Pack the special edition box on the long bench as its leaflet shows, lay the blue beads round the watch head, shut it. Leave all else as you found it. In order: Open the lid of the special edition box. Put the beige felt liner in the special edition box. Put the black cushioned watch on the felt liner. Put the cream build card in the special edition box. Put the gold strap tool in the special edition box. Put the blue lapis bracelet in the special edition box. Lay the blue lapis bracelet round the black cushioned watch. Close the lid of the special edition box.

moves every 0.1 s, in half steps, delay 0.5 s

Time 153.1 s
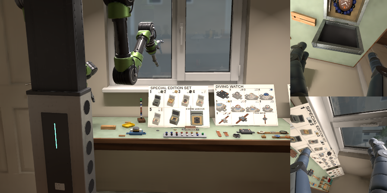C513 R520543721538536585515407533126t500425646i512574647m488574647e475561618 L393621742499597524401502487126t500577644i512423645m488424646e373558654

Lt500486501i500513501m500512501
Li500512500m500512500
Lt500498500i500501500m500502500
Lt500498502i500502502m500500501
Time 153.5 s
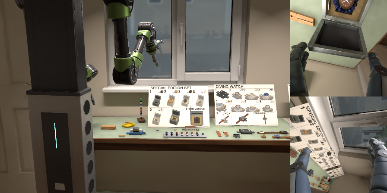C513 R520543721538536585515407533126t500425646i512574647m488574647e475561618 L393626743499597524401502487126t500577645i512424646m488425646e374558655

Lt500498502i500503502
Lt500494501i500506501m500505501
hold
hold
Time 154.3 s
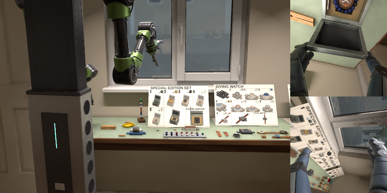C513 R520543721538536585515407533126t500425646i512574647m488574647e475561618 L393626743499597524401502487115t500567647i512433647m488435648e374558655

L502492463513502500500
L503492448517502500500
L503494442517502500500
L501500438517500500500
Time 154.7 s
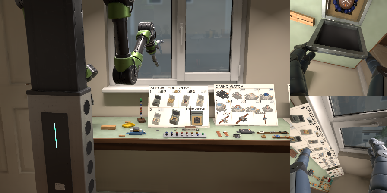C513 R520543721538536585515407533126t500425646i512574647m488574647e475561618 L393626743499597524401502487112t500566646i512433647m488439648e374558655

L501506438517500500500
L501514438517500500500
L502520440517500500500
L503526442519500500500
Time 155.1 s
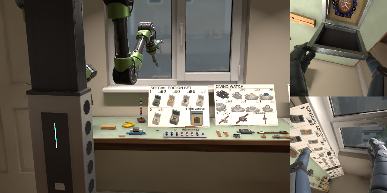C513 R520543721538536585515407533126t500425646i512574647m488574647e475561618 L394624738499595530401503488112t500566646i512434647m488439648e371559649

L503532444519500500500
L502536446519502500500
L502540451519502500500
L501544455518502502500
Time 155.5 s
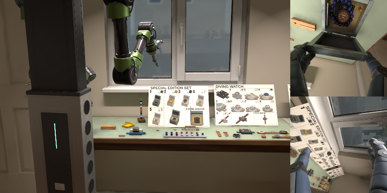C513 R520543721538536585515407533126t500425646i512574647m488574647e475561618 L394625729499592538401504488112t500566646i512434646m488439648e366561638

L502548459518500502500
L501544468515500501500
L500540477513500500500
L500534483511502500500
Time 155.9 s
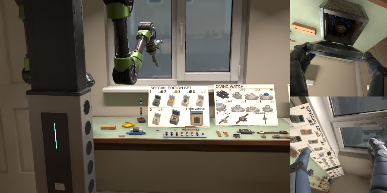C513 R520543721538536585515407533126t500425646i512574647m488574647e475561618 L394630719499587549401505488112t500566646i512434647m488439648e360561630

L500528487509502501500
L499524490507500502500
L500518494505500502500
L500518494505500502500
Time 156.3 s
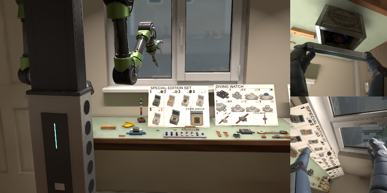C513 R520543721538536585515407533126t500425646i512574647m488574647e475561618 L395637714498582557401506489113t500566646i512434646m488439648e356561626

L501516496
L499514496503500501500
L499514496t500497501i500504501m500501500
L499514496501500502500t500499500i500501500
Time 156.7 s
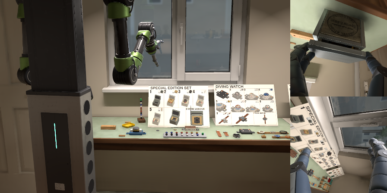C513 R520543721538536585515407533126t500425646i512574647m488574647e475561618 L395642711499578562401507489113t500566646i512434647m488438648e355561626

Lt500501500i500499500m500499500
Lt500502500i500497500m500497501
Lt500503500i500496500m500496501
Lt500504500i500496500m500496501
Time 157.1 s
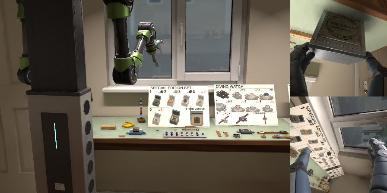C513 R520543721538536585515407533126t500425646i512574647m488574647e475561618 L395644711499576565401508490113t500566646i512434647m488438647e355561626

Lt500509499i500492499m500489499
Li500493499m500488498
Lt500505499i500496499m500489497
Li500501500m500497498
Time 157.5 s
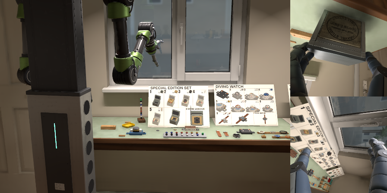C513 R520543721538536585515407533126t500425646i512574647m488574647e475561618 L395645711500575566401509490118t500568646i512430646m488435647e355561626

Lt500500499m500501500
Li500502501m500503501
hold
hold
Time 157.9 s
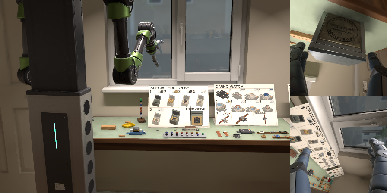C513 R520543720538536585515407533126t500425646i512574647m488574647e475561618 L395645711500576565401508490126t500577645i512421644m488424646e355561626

Li500501500
hold
hold
hold
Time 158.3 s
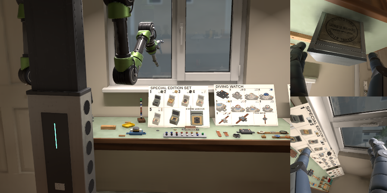C513 R521543721538536585515407533126t500425646i512574647m488574647e475561618 L395646711498576565401507490126t500577644i512422645m488422645e356561627

L500484487
L500470475
L500454464
L500442458
L500426458
L499416460
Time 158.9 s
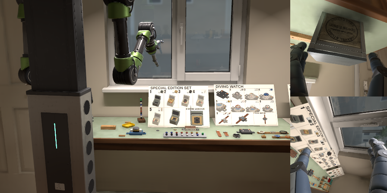C513 R521543721538536585515407533126t500425646i512574647m488574647e475561618 L395646711498576564401506490126t500578644i512423645m488423645e356561627

L499414466
L499422473
L500440481
L500460487
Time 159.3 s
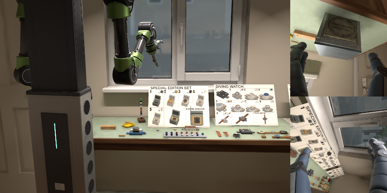C513 R520543721538536585515407533126t500425646i512574647m488574647e475561618 L395639706498576565401507490126t500578644i512423645m488423645e351560624

L499478492
hold
hold
L499498498
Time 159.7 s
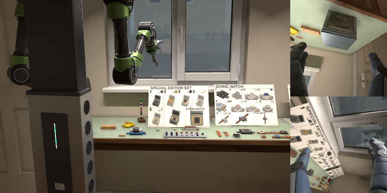C513 R520543721538536585515407533126t500425646i512574647m488574647e475561618 L395626700498576564401507490126t500578644i512423645m488423645e344559621

hold
hold
hold
hold
